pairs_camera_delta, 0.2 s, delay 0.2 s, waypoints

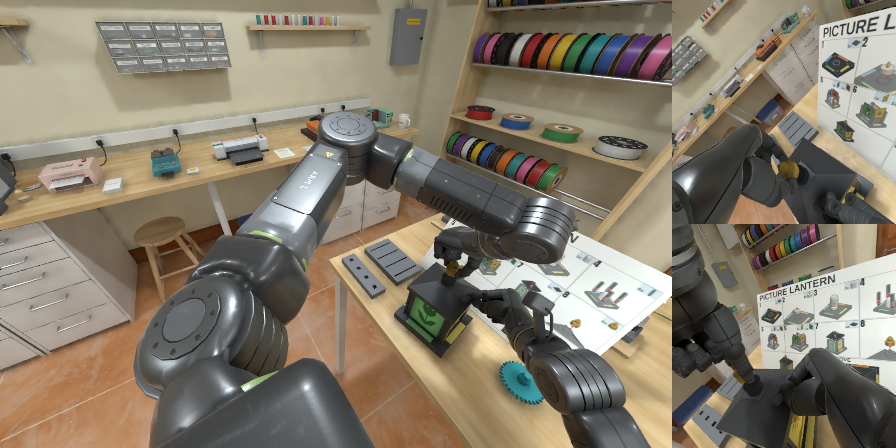R 288 160 545, -53 4 85, 77 -40 50, 0, tips 9 56 118, 20 35 118, 6 46 66, -10 43 57, -22 42 52. L 256 95 543, 0 78 63, 30 60 -74, 11, tips 15 -28 124, 15 -64 125, 7 -45 63, -10 -43 56, -22 -42 51. Base. Head 57 38. Camera 1479, 0 -79 -62

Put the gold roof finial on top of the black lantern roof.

R: position x=+0 y=+5 z=+5 rotation rx=-0.5 ry=-0.1 rz=+0.1 thumb thumb_x=+9 thumb_y=+20 thumb_z=-11 index index_x=+3 index_y=-15 index_z=-10 middle middle_x=+0 middle_y=-1 middle_z=-1 ring ring_x=+0 ring_y=+0 ring_z=-1 little little_x=+1 little_y=+0 little_z=-1 | L: position x=+1 y=+6 z=+5 rotation rx=-0.5 ry=+0.5 rz=-0.2 grip=-11 thumb thumb_x=+1 thumb_y=-11 thumb_z=-3 index index_x=+2 index_y=+11 index_z=-3 middle middle_x=+0 middle_y=+0 middle_z=+0 ring ring_x=+0 ring_y=+1 ring_z=+0 little little_x=+1 little_y=+0 little_z=+1 | base forward=+0 left=+0 turn_left=+0.0 | head pan=-0.1 tilt=+0.0
